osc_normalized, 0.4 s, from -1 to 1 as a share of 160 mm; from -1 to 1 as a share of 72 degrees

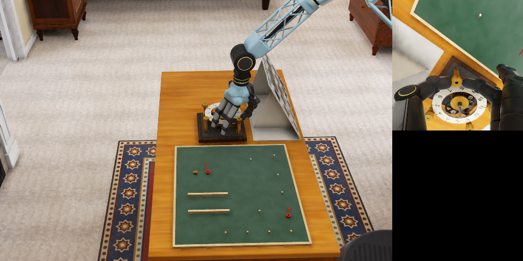R 766 -127 92, 1 1 -100, 69 72 2, 19, tips 0 -24 157, 30 95 176, 0 19 160, -30 97 175. Camera 600 1388 1205, 17 -78 -61, -98 -21 -1

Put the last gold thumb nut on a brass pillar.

[0.000, 0.000, 0.000, 0.000, 0.000, 0.000, 0.65, 0.000, -0.066, 0.014, 0.000, 0.000, 0.000, 0.000, 0.065, 0.015, 0.000, -0.017, 0.007]
